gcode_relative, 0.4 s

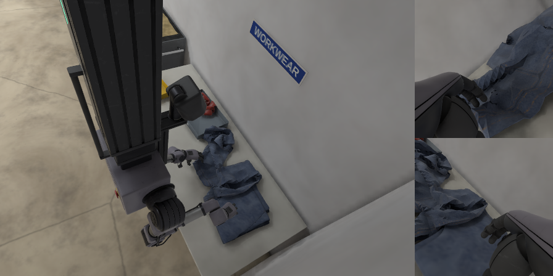R 410 -214 992, 5 1 -100, 97 25 5, 83, tips 15 -2 124, 25 96 126, 5 96 125, -15 95 122, -38 95 107. L 469 211 840, 30 -7 -95, -93 21 -31, 75, tips 15 -2 124, 25 -92 125, 5 -92 125, -15 -92 122, -37 -91 108. Base. Camera -109 -483 2415, 39 43 -81, 86 -48 16

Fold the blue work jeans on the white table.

T1 G91 G1 X0.0 Y0.0 Z0.0 A0.0 B0.0 C0.0 S83.3
T2 G91 G1 X1.4 Y-0.9 Z-9.4 A0.0 B0.0 C0.0 S75.0
